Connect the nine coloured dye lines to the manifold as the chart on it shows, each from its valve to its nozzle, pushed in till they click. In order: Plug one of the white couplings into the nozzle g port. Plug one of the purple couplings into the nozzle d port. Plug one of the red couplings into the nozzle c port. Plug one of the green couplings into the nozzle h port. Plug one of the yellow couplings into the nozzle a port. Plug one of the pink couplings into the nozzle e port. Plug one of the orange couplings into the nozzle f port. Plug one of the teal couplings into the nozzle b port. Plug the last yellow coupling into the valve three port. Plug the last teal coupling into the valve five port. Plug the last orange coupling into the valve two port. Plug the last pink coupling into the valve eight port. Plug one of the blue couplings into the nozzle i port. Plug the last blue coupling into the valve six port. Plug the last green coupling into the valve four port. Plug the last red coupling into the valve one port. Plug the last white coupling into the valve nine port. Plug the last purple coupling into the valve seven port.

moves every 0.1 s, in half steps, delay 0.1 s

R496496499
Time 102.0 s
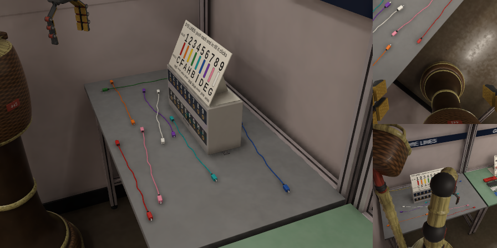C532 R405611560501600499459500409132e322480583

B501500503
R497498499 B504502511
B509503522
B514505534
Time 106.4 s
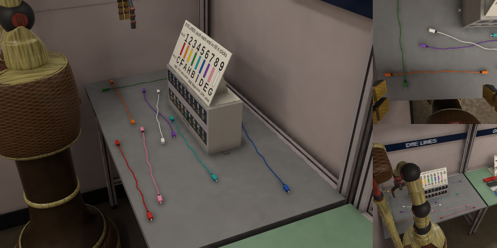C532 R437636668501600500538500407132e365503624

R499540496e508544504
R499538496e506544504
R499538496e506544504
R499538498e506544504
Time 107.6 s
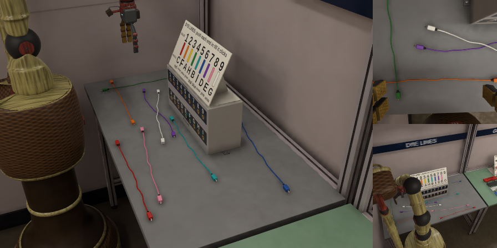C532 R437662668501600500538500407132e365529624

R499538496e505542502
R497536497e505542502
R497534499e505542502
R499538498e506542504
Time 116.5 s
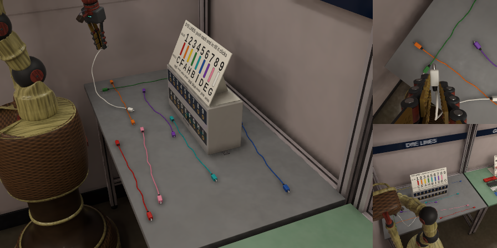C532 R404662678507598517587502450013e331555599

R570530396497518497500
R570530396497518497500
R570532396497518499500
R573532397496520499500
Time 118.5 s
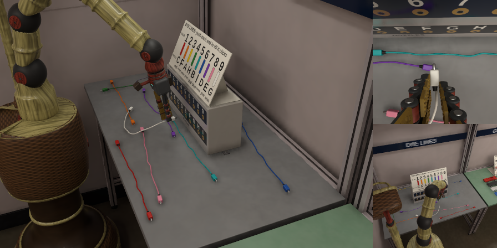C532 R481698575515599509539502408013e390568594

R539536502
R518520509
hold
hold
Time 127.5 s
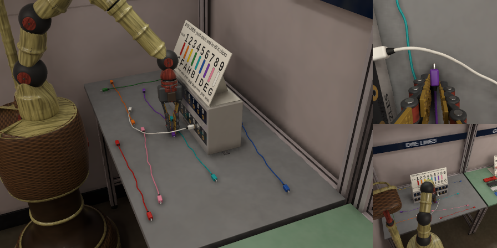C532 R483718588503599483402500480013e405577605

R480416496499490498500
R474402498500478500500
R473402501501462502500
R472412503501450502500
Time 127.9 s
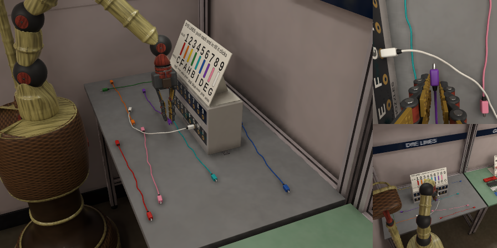C532 R478700587507598484405501468013e393569605

R473426507501442502500
R475436508501440502500
R478446510501442502500
R480458509500442500500
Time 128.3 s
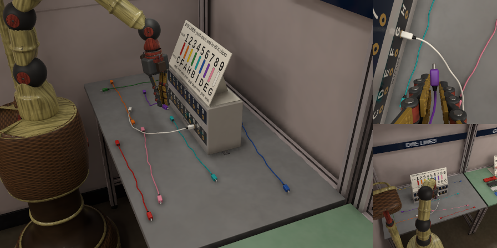C532 R473686589513598488426501432013e378561606

R483472512500442500500
R488484515500442500500
R491500518500442500500
R494514521500442500500
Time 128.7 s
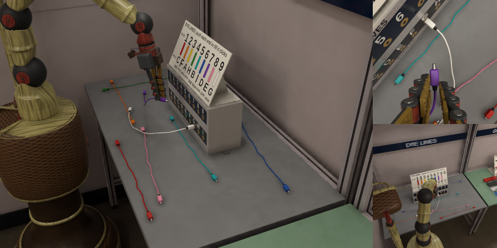C532 R470681591517598493461500408013e370559606

R496530525500442500500
R501540527500442500500
R503552528502442499500
R510558530502442499500
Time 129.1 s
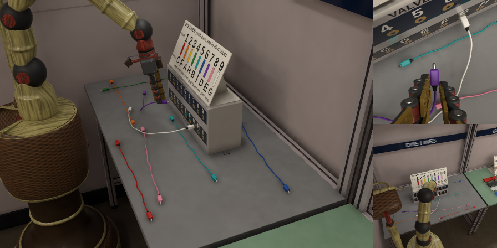C532 R470689597517598500503500400013e373560606

R521564531502450499500
R529564530499462498500
R533554523499478498500
R529536516
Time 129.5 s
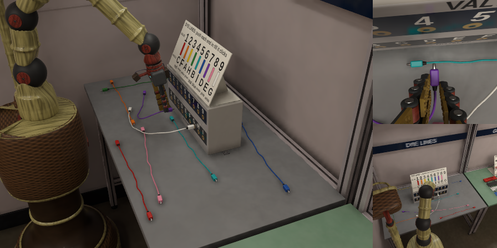C532 R476703603516599506536500407013e384565606

R515516507
R503502503
hold
hold
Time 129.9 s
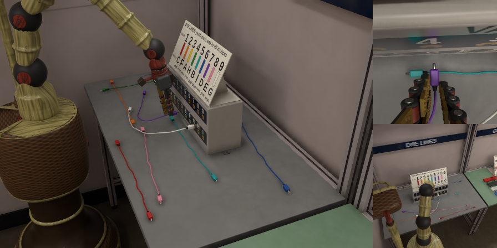C532 R479707604516598506537500407013e390568606

R498496501
R501496502
R508492504502498499500
R515490506
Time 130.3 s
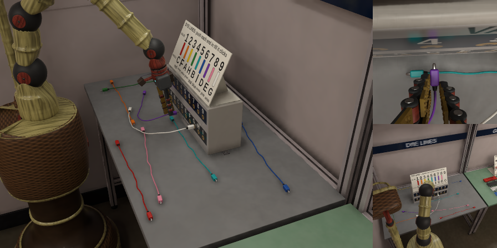C532 R480706605516598507537500407013e390568606

R517496507
R515502507
R515500506
R515496506
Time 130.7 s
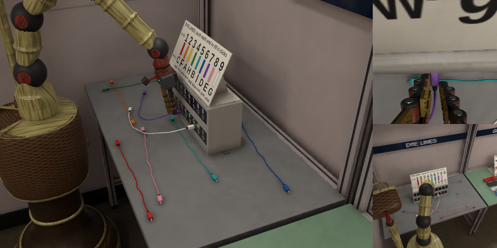C532 R483706606516598507538501407013e393569606

R520496508
R525496511
R525496511501500496500
hold
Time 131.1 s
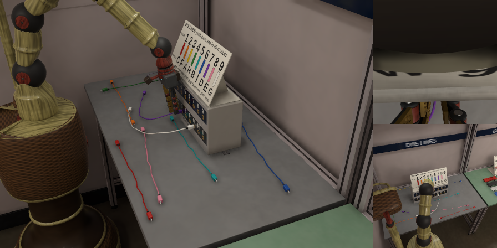C532 R485706607514599507538501407013e396571606

R508496504
R500496500
R498496501
R498496501
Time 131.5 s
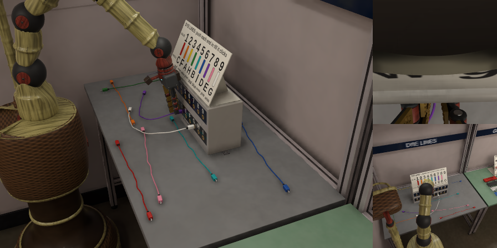C532 R485706607516599507538501407013e395570606

hold
hold
R500496500499500498511
hold
hold
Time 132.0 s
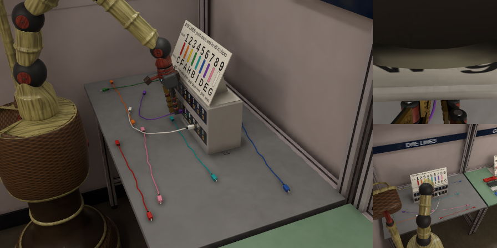C532 R485706607516598507538501407013e395570606

R498496501501500497500
hold
hold
R494490500
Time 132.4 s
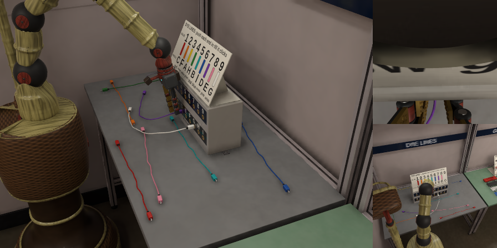C532 R485706607517598507538501408024e394570606

R481470494
R465450484500496500500
R440448468500478500500
R423460454500460500500
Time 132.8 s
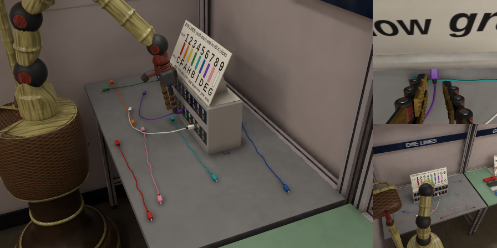C532 R482701605517598508539500408024e389567606

R422478446500448500500
R426492445501440502500e474486479
R431502445501438502500e484492478
R433504447498438501500e485496480
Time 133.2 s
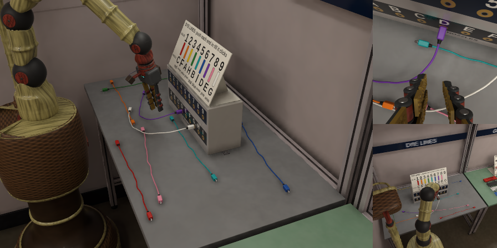C532 R466696594514598513569500427024e377562602

R432508449498438501500e487502481
R432506449498438501500e490502482
R432508449498438501500e494502481
R432510449498438501500e496502482
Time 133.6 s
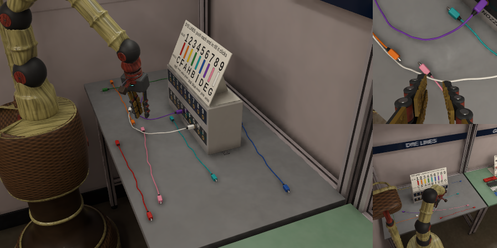C532 R452698583507598517594500465024e373561598

R434512451498438501500e498504482
R434514451498438501500e498504482
R436516454499442503500e501506483
R444518460498450501500e503506484
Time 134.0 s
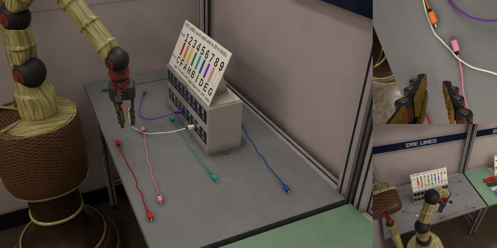C532 R438700572499598518600499509024e371561595

R461528473498464501500e513510483
R478534484498480501500e520512485
R490524495e518510490
Re507504496
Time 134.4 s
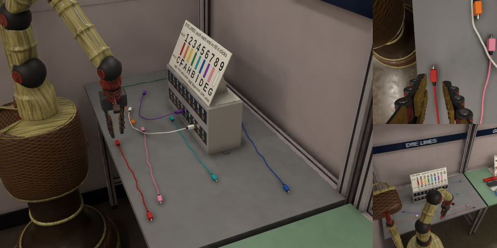C532 R430707566494598517593499536024e372563591

hold
hold
R498518501500498500500
R500538500
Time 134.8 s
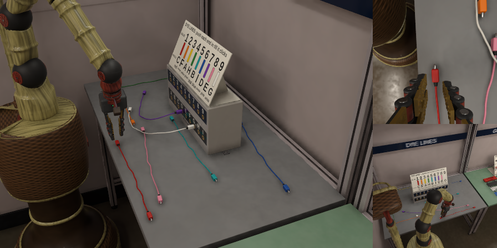C532 R430708566494598517593500536024e373563591

R500544500498498501500
R500534500
R496522501
R496514501
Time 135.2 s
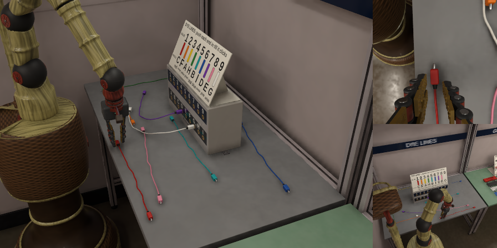C532 R430716566493598516593501538024e378567588

R496506501
R498500501
hold
hold
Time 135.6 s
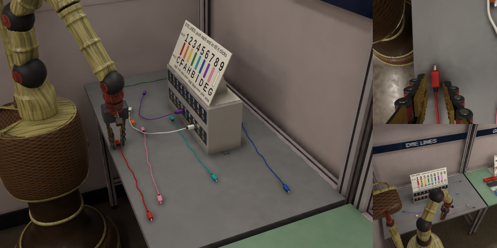C532 R430719566493599516593501537024e380568587

R498496501500500500476
hold
hold
hold
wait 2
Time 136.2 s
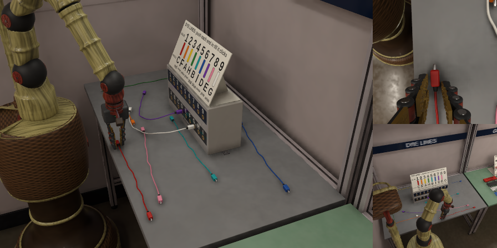C532 R430719566493598516593501537017e380568587

hold
hold
hold
hold
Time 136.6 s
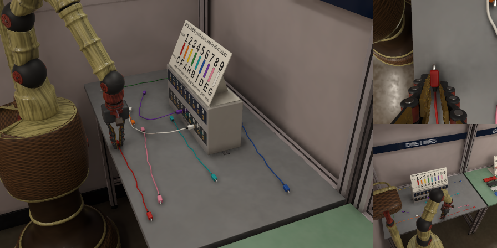C532 R430719566493598516593501537013e380568587

hold
hold
R498474501
R500448506
R504430530500510500500
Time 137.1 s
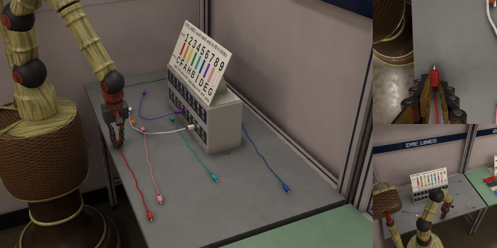C532 R430717566493598516593501537013e379567588

R510430560500522500500
R518436585500532500500
R522446602503538501500
R525454610503542501500
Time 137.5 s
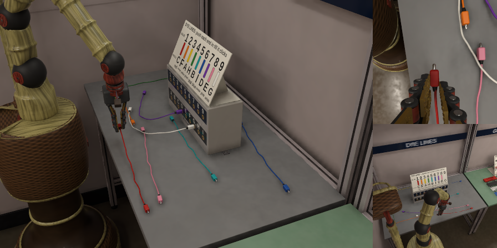C532 R433703577496599515597500524013e369561597

R525458612502544499500
R524460612502544499500
R524460612504544499500
R525460612504544499500
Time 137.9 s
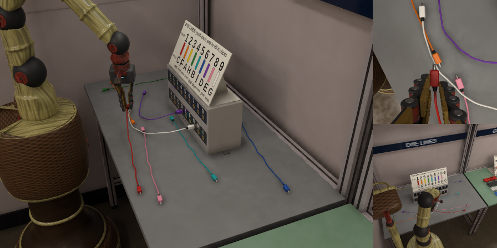C532 R439694600501599515600500493013e360558606

R527462611504544499500
R531464608502548499500
R536470600503552501500
R544484572502556499500
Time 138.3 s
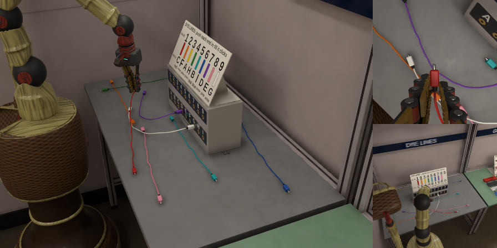C532 R445686624507599514592499460013e356556610

R550498536504558499500
R552518484504556499500
R555534443502554499500
R556548417499548498500
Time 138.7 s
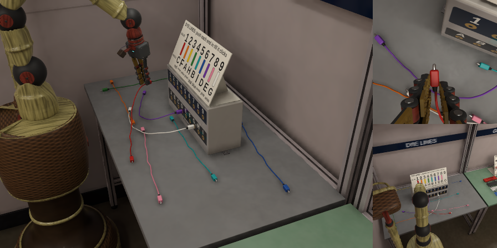C532 R455686632512599511568500427013e362557612

R557556413499544498500
R557560432499534498500
R555562456497524499500
R547552482497514499500
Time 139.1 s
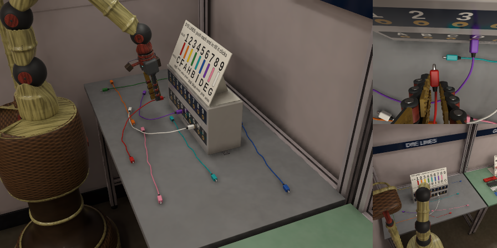C532 R467697617515599509543501410013e377562610

R534538501
R516518505
hold
R498498501499500498500
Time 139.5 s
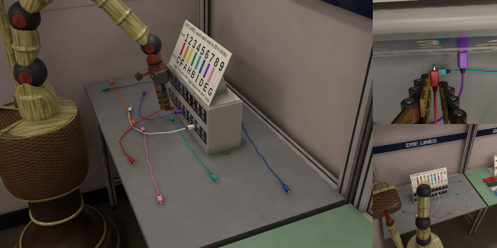C532 R475706615515599506537500407013e388566610

hold
R498498501
R500496500
R507494502
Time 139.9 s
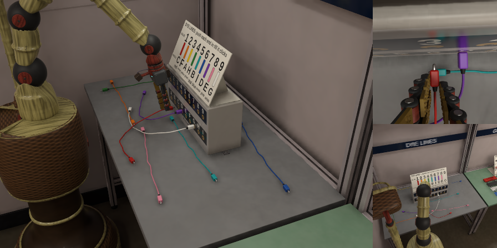C532 R475706615516599506537500407013e388567610

R515494506
R517498507
R517504507
R515502506
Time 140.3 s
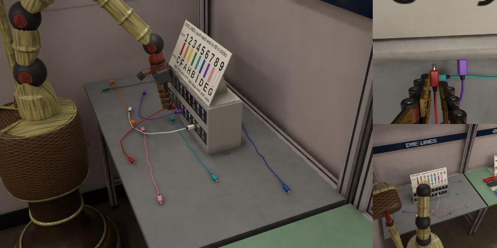C532 R478706616516599506537500407013e390567610

R515496506
R522494507
R527494510
R527498510
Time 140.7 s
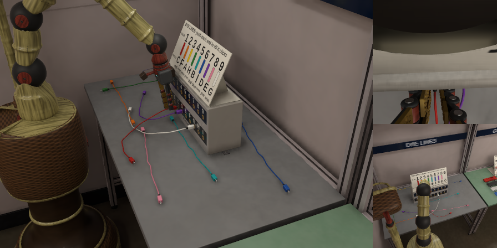C532 R480706617514599506537500407013e393569611

R524496509
R508496504
R500496500
R497496499
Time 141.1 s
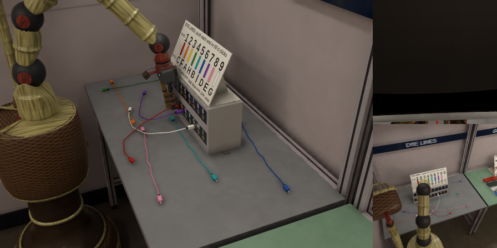C532 R482707617514599505537500407013e394569611

hold
R498496501501500497500
hold
hold
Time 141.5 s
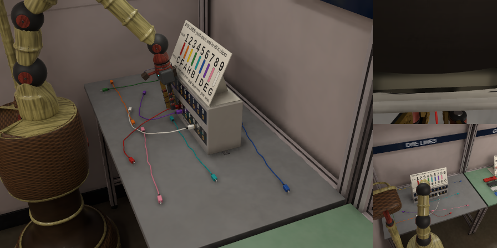C532 R481707617515599506537500407013e393569611

R498496501500500500511
hold
R498496501501500497500
hold
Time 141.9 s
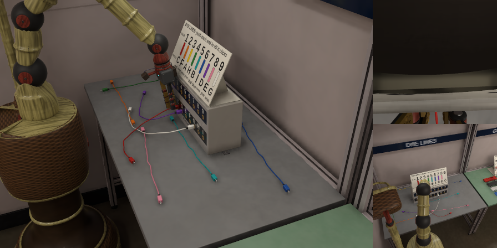C532 R481707617515599506537500407013e393569611

hold
R497496499500500500500
R495492498
R483472493
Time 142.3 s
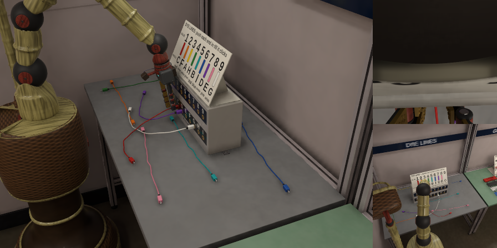C532 R481707617516599507537500407024e392568611

R465452491500496500500
R446446504500478500500
R434456523500458500500
R434472537500444500500
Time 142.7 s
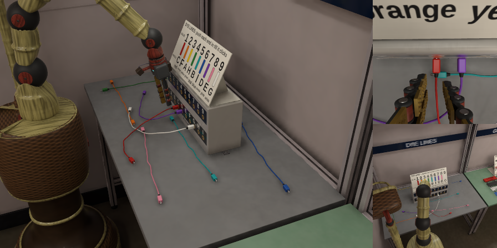C532 R475699617516598508543500410024e383564610

R439486544501438502500
R444496547501436502500
R447498548501436502500
R447500548503438501500
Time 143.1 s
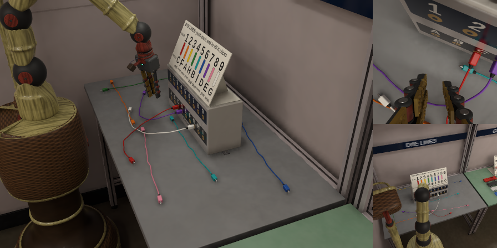C532 R462696625511599513577500436024e374561611

R447500550503438501500
R447502550503438501500
R449502549502438499500
R449502549500438500500
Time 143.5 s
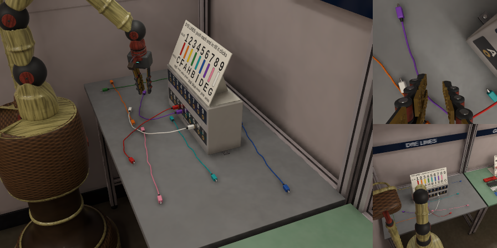C532 R451696636504599517597500477024e370560613

R447502548501436502500
R449502549503438501500
R449502549503438501500
R449502549503438501500
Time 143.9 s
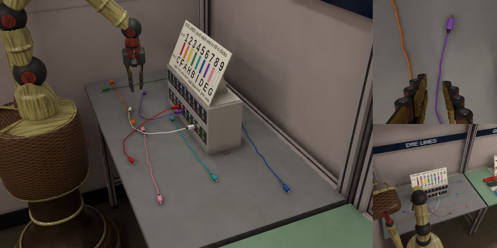C532 R440697647496599516597500524024e367560616

R449502549503438501500
R451500548503438501500
R451500548502438499500
R449502549502438499500
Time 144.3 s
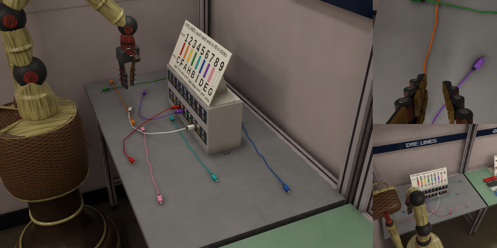C532 R430698658489599513576500565024e366560620

R447502548501438502500
R448502547501438502500
R451502548503440501500
R449504549503440501500
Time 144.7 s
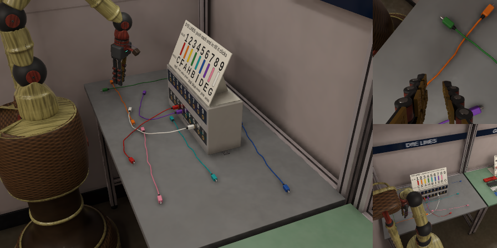C532 R419699669484599506539501592024e364561624

R449504549503438501500
R447504550503438501500
R448506547503440501500
R450508545503442501500
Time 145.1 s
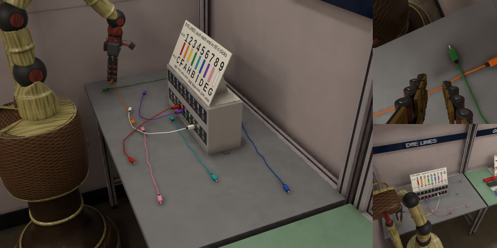C532 R408701680483599498494501600024e363561629

R455512541503448501500
R470522529501464502500
R484532514501480502500
R493522504503492501500
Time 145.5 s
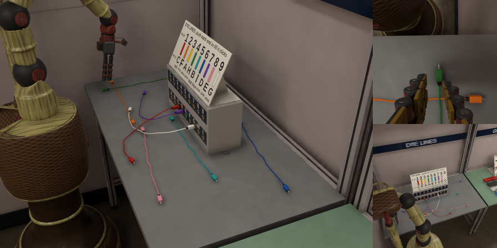C532 R399704689485599492458501591024e363563636

R497506499
hold
hold
R499496498
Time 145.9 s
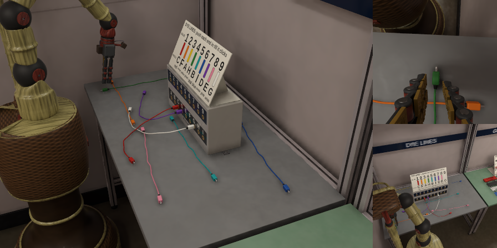C532 R398708690484598492455500589024e364564638

hold
hold
R501496496
hold
hold
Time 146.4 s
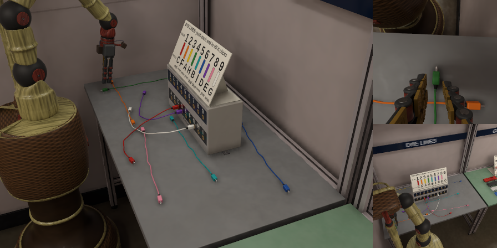C532 R399708690484598492455500589024e364564638

hold
R502520499500508500500
R504540501500514500500
R504544501498514501500
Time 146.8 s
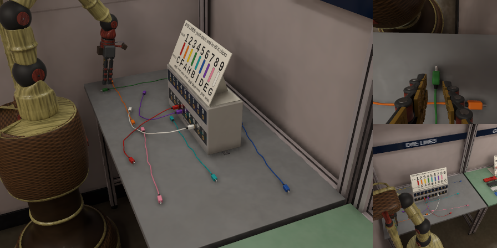C532 R399711690484598493458500591024e365565639

R503534501500508500500
R499524498502504499500
R499514498
R499506496
